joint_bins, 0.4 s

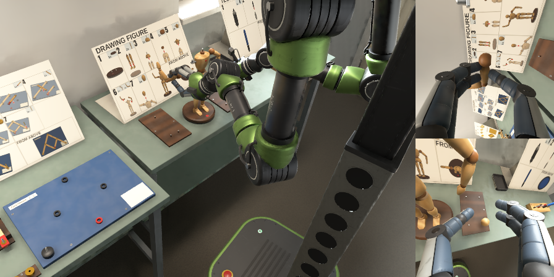R joints -10 -24 117 5 -50 87, 464 -233 184, 64 -49 -59, -27 -86 43, 37, tips 0 -28 145, 12 26 146, -12 26 147. L joints -37 -8 108 -22 -70 31, 542 10 241, 97 -10 -24, -23 10 -97, 10, tips 0 14 144, 12 -13 146, -12 -12 147. Torso joints 740. Base. Camera -132 820 990, 39 -60 -70, -81 -59 6

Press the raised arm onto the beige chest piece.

157 144 119 162 97 143 84 128 126 128 128 129 128 128 129 128 100 134 114 76 150 180 0 128 128 128 128 128 128 128 128 128 128 128 128 128
